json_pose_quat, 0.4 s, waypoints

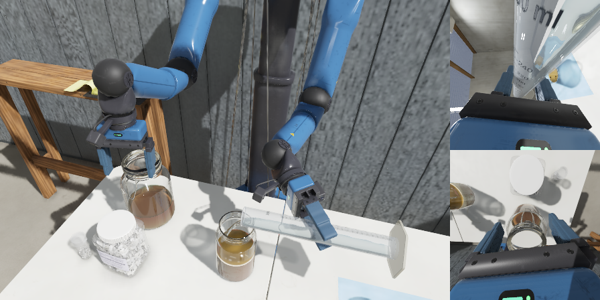R 680 -216 234, 11 2 -99, 22 -98 1, 94. L 720 241 206, 78 59 -21, -28 4 -96, 45. Camera 1124 156 710, -75 -23 -62, -29 96 0
{"right": {"position": [0.680, -0.216, 0.234], "rotation": [0.002, -0.992, -0.111, -0.055], "gripper": 0.094}, "left": {"position": [0.720, 0.241, 0.206], "rotation": [0.589, -0.656, 0.414, -0.226], "gripper": 0.045}}

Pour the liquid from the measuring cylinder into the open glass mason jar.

{"left": {"position": [0.719, 0.240, 0.212], "rotation": [0.598, -0.648, 0.419, -0.218], "gripper": 0.036}}
